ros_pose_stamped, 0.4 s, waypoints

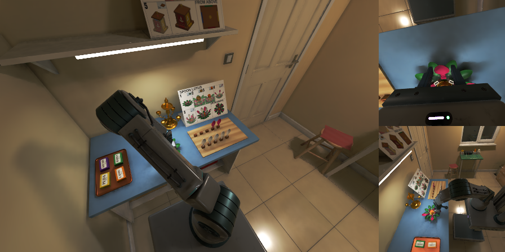R 472 49 867, 3 -1 -100, 6 100 -1, 45. Base. Camera -3 117 1628, 63 -28 -72, -41 -91 0
pose: {position: {x: 0.4724, y: 0.0488, z: 0.8672}, orientation: {x: 0.029, y: 0.999, z: -0.007, w: 0.013}}
gripper: {position: 0.0446}
base: {forward: 0.0000, left: 0.0000, turn_left: 0.000}

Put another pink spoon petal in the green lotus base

pose: {position: {x: 0.4758, y: 0.0302, z: 0.9119}, orientation: {x: 0.025, y: 1.000, z: -0.001, w: 0.011}}
base: {forward: -0.0002, left: 0.0000, turn_left: 0.000}
